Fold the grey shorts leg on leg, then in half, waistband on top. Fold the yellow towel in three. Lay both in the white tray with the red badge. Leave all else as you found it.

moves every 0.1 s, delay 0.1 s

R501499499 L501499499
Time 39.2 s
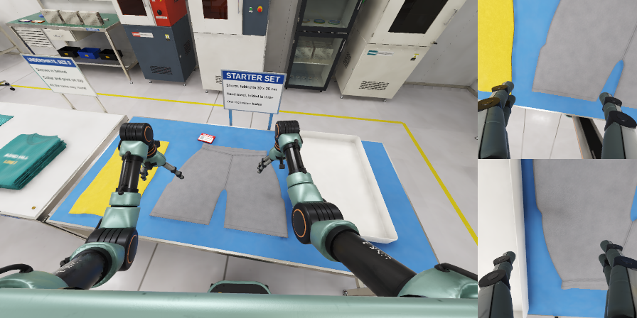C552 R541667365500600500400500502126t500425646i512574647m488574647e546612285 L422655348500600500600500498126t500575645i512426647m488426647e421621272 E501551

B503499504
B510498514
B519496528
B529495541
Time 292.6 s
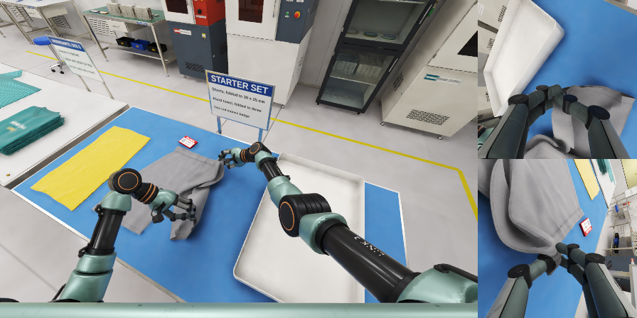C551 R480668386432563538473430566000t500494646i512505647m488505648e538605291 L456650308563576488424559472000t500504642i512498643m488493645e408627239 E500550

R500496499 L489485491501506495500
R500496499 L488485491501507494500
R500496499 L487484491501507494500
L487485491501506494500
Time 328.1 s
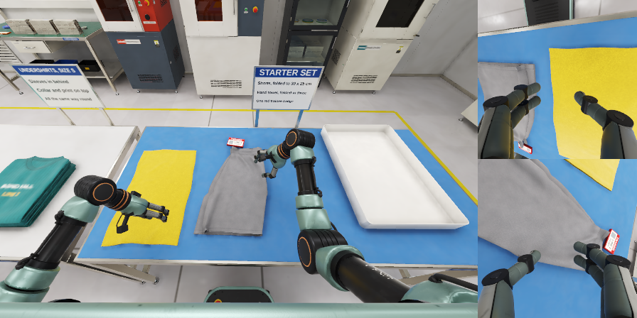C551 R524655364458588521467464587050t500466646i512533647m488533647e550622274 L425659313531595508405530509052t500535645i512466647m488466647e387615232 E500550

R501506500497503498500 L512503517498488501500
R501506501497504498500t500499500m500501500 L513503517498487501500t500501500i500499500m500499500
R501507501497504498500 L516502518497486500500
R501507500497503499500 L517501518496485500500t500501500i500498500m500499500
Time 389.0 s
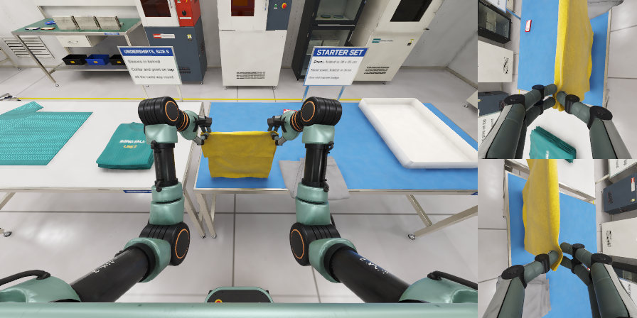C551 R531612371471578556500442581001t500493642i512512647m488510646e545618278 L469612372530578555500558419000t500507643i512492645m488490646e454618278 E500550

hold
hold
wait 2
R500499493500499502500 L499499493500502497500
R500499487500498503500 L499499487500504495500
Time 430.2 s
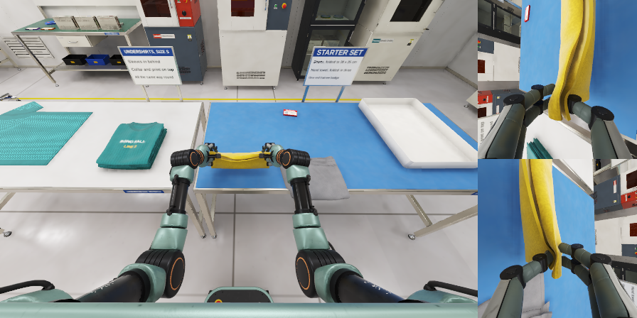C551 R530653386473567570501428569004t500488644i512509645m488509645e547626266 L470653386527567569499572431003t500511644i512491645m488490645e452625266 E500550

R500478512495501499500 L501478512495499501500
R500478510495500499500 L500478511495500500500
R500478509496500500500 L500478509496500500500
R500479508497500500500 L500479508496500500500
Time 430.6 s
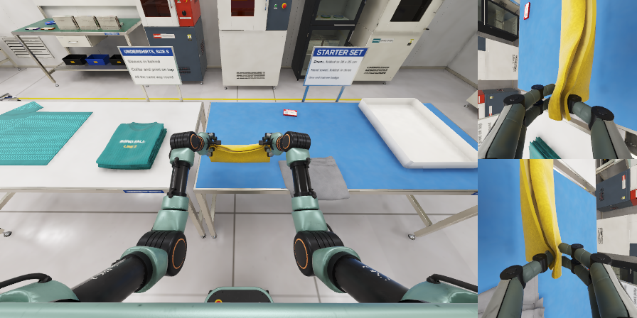C551 R530645390474571565500432574004t500488644i512509645m488509645e547622273 L470645391526571565499568426003t500511644i512491645m488490645e452622274 E500550

R500480507497500500500 L501480507497500500500
R500480506497500500500 L500480506497500500500
R500481505497500500500m500486494 L500482504497500500500
R500482504497500500500 L500482504498500500500i500514494
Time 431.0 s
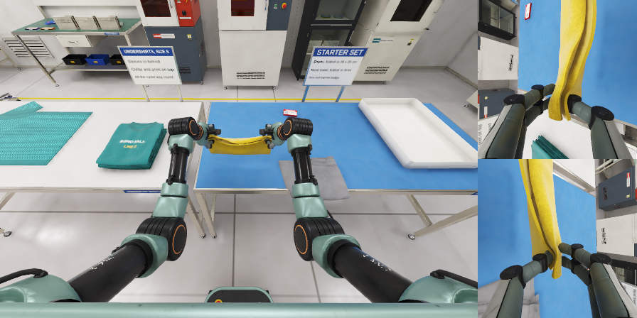C551 R530636394474575562501436577004t500488644i512509645m488509645e547616281 L470636394526575561499563423003t500511644i512491645m488490645e451616282 E500550

R500485503 L500484503498500500500
R500487502499500500500 L500486502498500500500
R500491501 L500491501
hold
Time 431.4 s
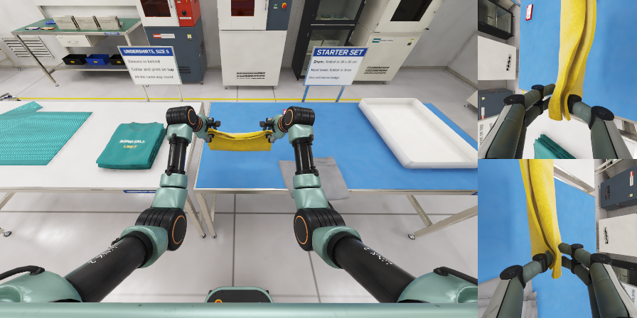C551 R530631395474576560500438579004t500488644i512509645m488509645e548613285 L471631396526576559499562421003t500511644i512491645m488490645e451613285 E500550

R500498498
hold
hold
hold
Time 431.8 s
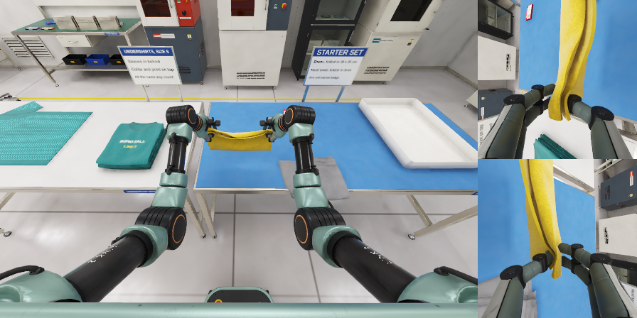C551 R530631395474576560500438579004t500488644i512509645m488509645e548613285 L471631396526576559499562421003t500511644i512491645m488490645e451613285 E500550

hold
hold
hold
hold
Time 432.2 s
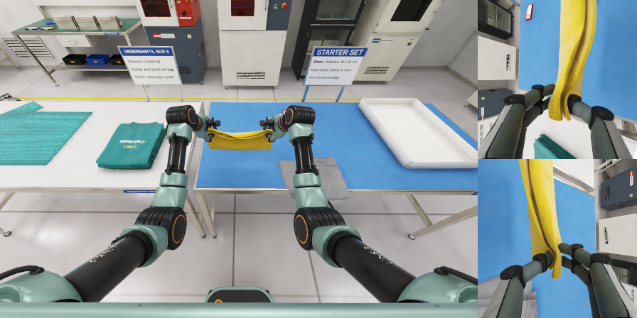C551 R530631395474576560500438579004t500488644i512509645m488509645e548613285 L471632396526576559499562421003t500511644i512491645m488490645e451613285 E500550

hold
hold
hold
hold
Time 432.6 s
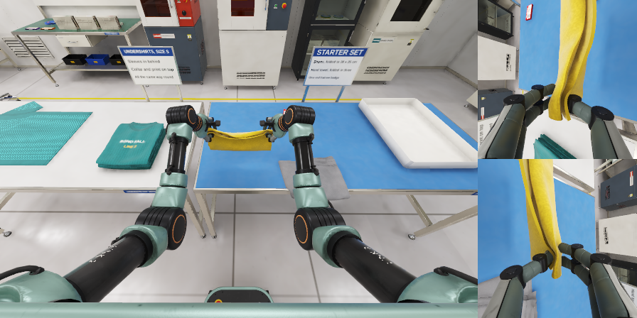C551 R530631395474576560500438579004t500488644i512509645m488509645e548613285 L471632396526576559499562421003t500511644i512491645m488490645e451613285 E500550

B501497500
B502493500
B503488500
B504484500
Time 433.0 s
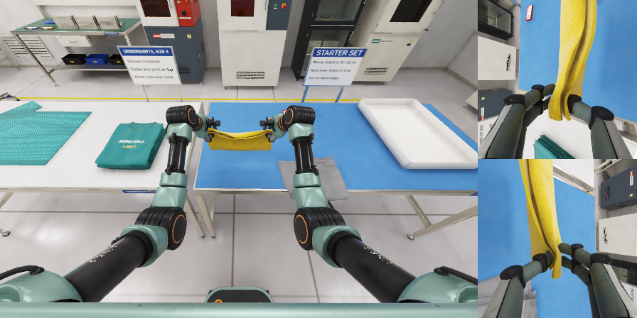C551 R531631395475576560500438579004t500488644i512509645m488509645e548613285 L471632396526576559499562421003t500511644i512491645m488490645e452613286 E500550

B505480500
B506476500
B507472500
B509469500
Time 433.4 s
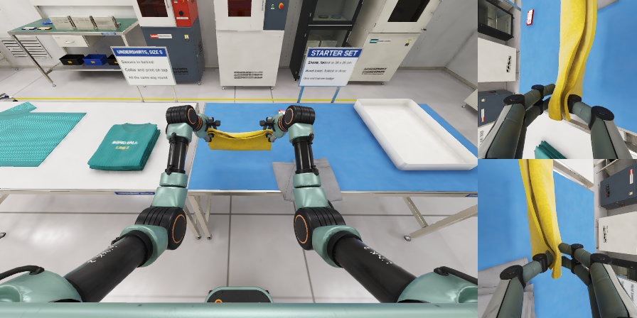C551 R530631395475576560500438579004t500488644i512509645m488509645e548613285 L471632396526576559499562421003t500511644i512491645m488490645e452613285 E500550

B510465500
B510461500
B511457500
B512454500
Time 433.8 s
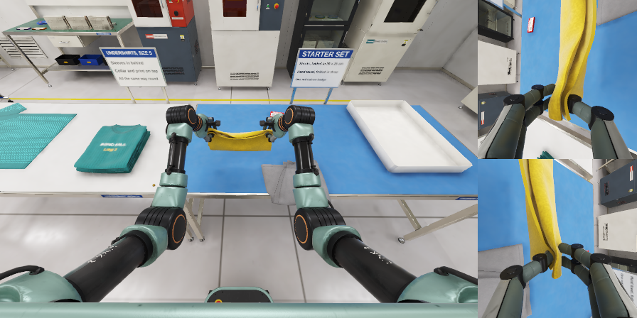C551 R530631395475576560500438579004t500488644i512509645m488509645e548613285 L471632396526576559499562421003t500511644i512491645m488490645e452613285 E500550

L501498498 B513451500
B514447501
B515444501
B515443500
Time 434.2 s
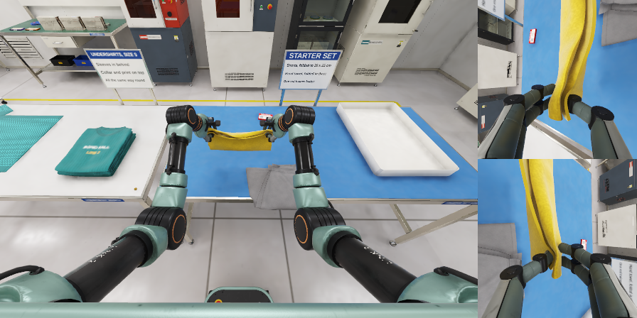C551 R530631395475576560500438579004t500488644i512509645m488509645e548613285 L471631396526576559499562421003t500511644i512491645m488490645e452613285 E500550

B516439500
B517438500
B517436500
B518433500
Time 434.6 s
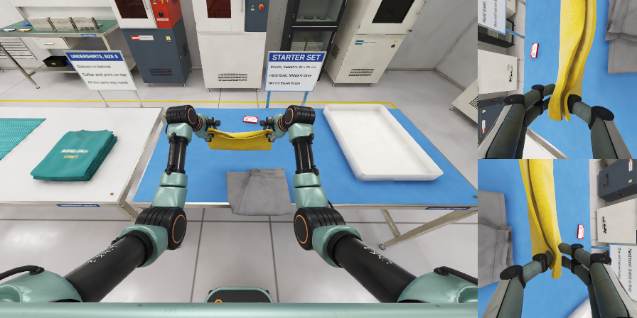C551 R530631395475576560500438579004t500488644i512509645m488509645e548613285 L471631396526576559499562421003t500511644i512491645m488490645e452613286 E500550

B518433500
B518431500
B519428500
B519428500
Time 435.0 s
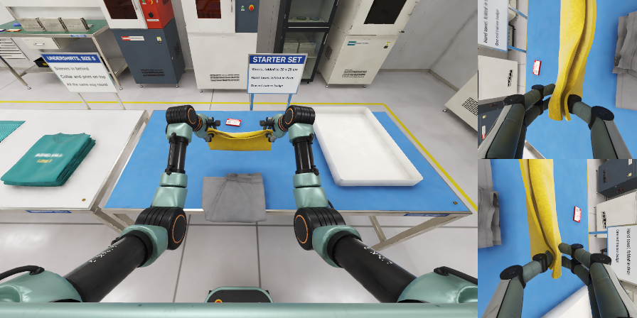C551 R530631395475576560500438579004t500488644i512509645m488509645e548613285 L471631396526576559499562421003t500511644i512491645m488490645e452613285 E500550

B519429500
B520426501
B519428501
R500499499 B519427500
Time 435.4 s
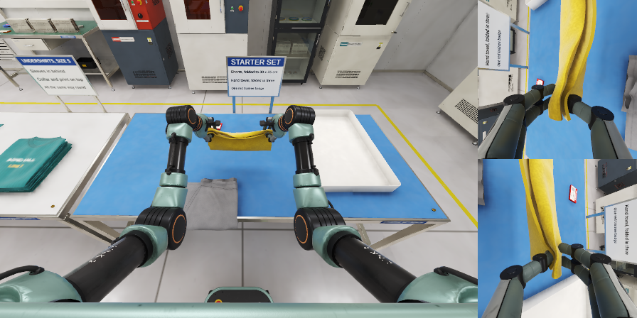C551 R530631395474576560501438579004t500488644i512509645m488509645e547613285 L470631396526576559499562421003t500511644i512491645m488490645e451613285 E500550

B519427500
B520427500
B519427500
B519429500
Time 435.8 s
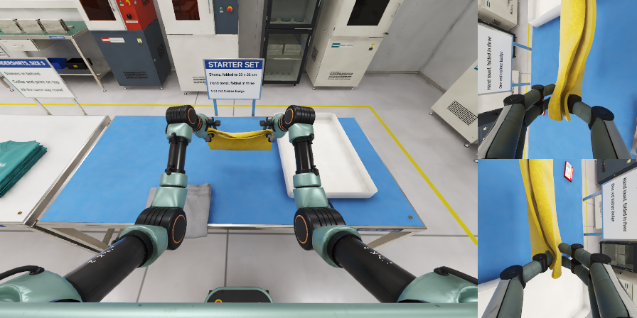C551 R530631395474576560501438579004t500488644i512509645m488509645e547613285 L470631396526576559499562421003t500511644i512491645m488490645e451613285 E500550

B519429500
B518431500
B518433501
B517437501
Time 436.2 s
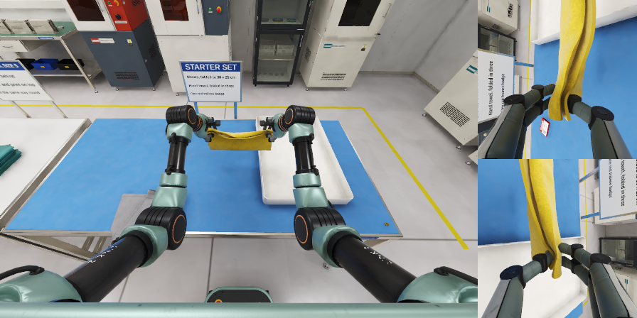C551 R530631395474576560501438579004t500488644i512509645m488509645e547613284 L470631396526576559499562421003t500511644i512491645m488490645e451613285 E500550

B517437500
B516440500
B515444500
B514445500
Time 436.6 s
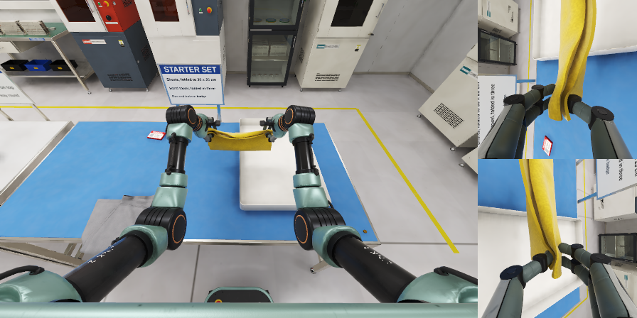C551 R530631395474576560501438579004t500488644i512509645m488509645e547613284 L470631396526576559499562421003t500511644i512491645m488490645e451613285 E500550

B513448500
B513451500
B512454500
B511458500
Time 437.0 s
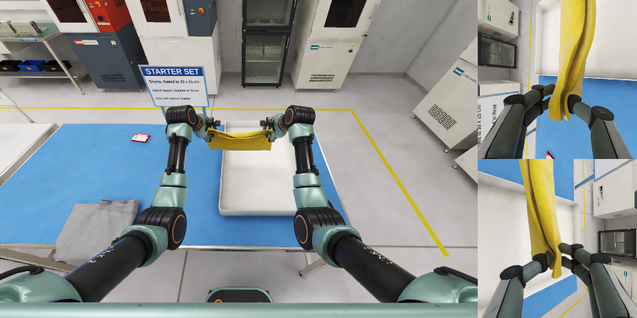C551 R530631395474576560501438579004t500488644i512509645m488509645e547613285 L470631396526576559499562421003t500511644i512491645m488490645e451613285 E500550

B510461500
B510465500
B509469500
B507473500
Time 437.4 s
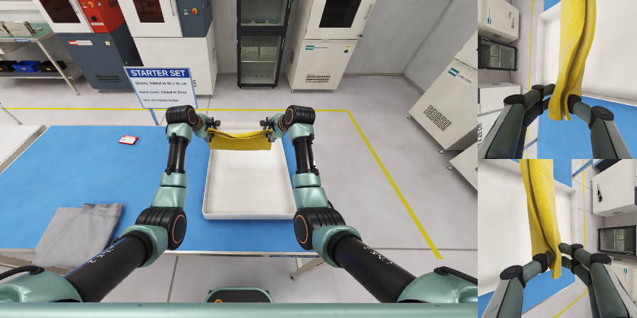C551 R530631395474576560501438579004t500488644i512509645m488509645e547613285 L470631396526576559499562421003t500511644i512491645m488490645e451613285 E500550

B506477500
B505481501
B504485501
B503489500
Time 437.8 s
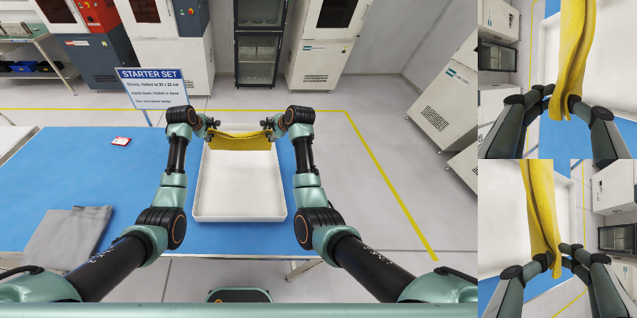C551 R530631395474576560501438579004t500488644i512509645m488509645e547613284 L470631396526576559499562421003t500511644i512491645m488490645e451613285 E500550

B502494500
hold
hold
hold
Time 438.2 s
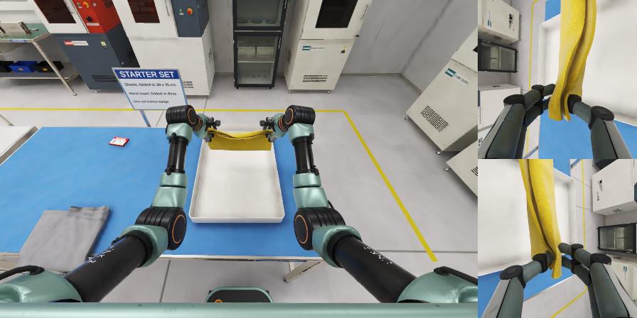C551 R530631395474576560501438579004t500488644i512509645m488509645e547613284 L470631396526576559499562421003t500511644i512491645m488490645e451613285 E500550

hold
hold
hold
hold
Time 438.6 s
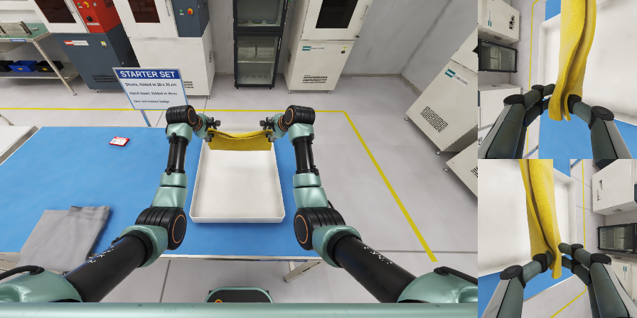C551 R530631395474576560501438579004t500488644i512509645m488509645e547613285 L470631396526576559499562421003t500511644i512491645m488490645e451613285 E500550

hold
hold
hold
hold
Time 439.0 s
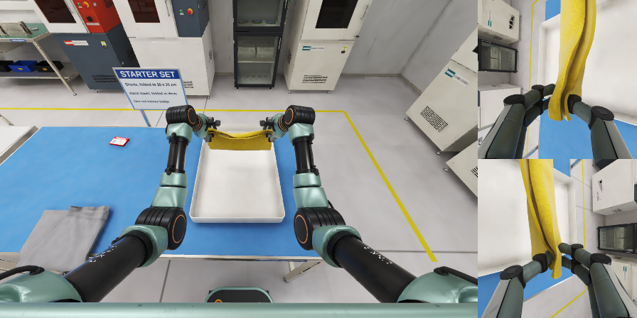C551 R530631395474576560500438579004t500488644i512509645m488509645e548613285 L471631396526576559499562421003t500511644i512491645m488490645e452613285 E500550

hold
hold
hold
R500502502 L499501502
R499504505 L499504505
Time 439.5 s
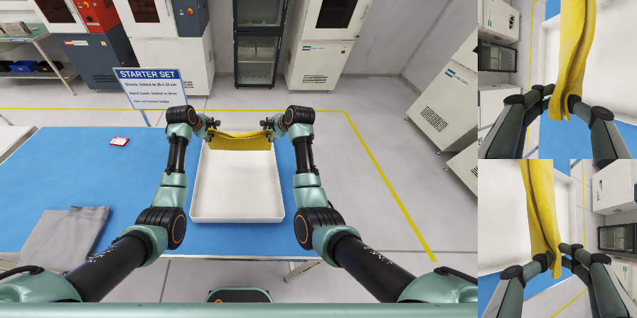C551 R530631395474576560501438579004t500488644i512509645m488509645e548613285 L470632396526576559499562421003t500511644i512491645m488490645e451613285 E500550

R499506507 L499506507
R498507508 L498507508
R498507507 L497507508
R497507507 L496507508
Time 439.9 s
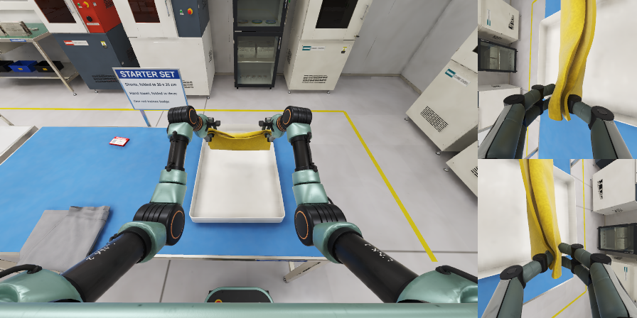C551 R529635399474576560500438579004t500488644i512509645m488509645e548611287 L470635400526576559499562421003t500511644i512491645m488490645e450611288 E500550

R497509507 L497509507
R497510507 L497509507
R497510506 L497510507500501500500
R497511505 L497511505
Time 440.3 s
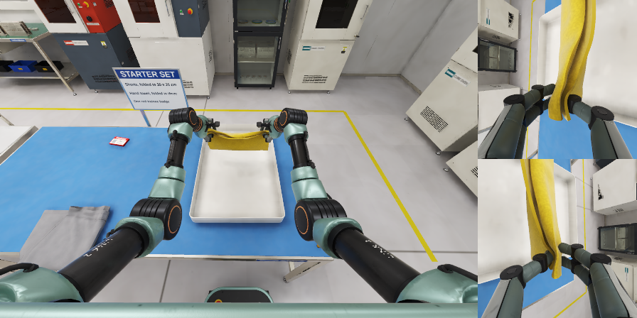C551 R528640403474576560501438579004t500488644i512509645m488509645e548609289 L468640404526576559499561421003t500511644i512491645m488490645e448609290 E500550

R497512504 L497511503
R498512502 L498512502
R498513500 L498514500
R499515498 L499515499
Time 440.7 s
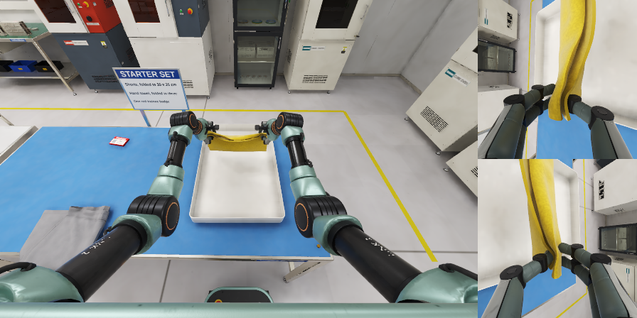C551 R527645405474576560500438579004t500488644i512509645m488509645e548608290 L468645405526576559499561421003t500511644i512491645m488490645e447608291 E500550

R500517497 L500516498
R501518498 L500517498
R500517498500501500500 L500518497
R500517498 L500517497
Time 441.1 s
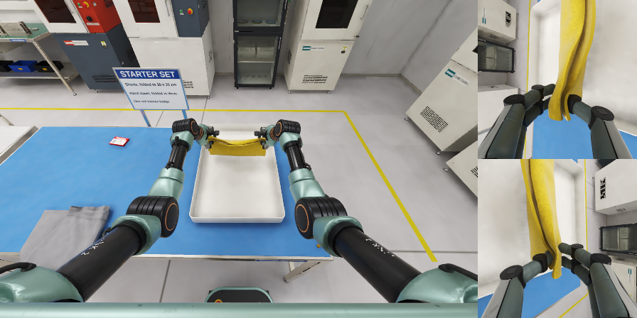C551 R527654405475576560501438579004t500488644i512509645m488509645e548609289 L467654405526576559499561421003t500511644i512491645m488490645e447609291 E500550

R500515496 L500515497
R500513495 L500513495
R500511490 L500511490
R500510484499500500500 L500510484
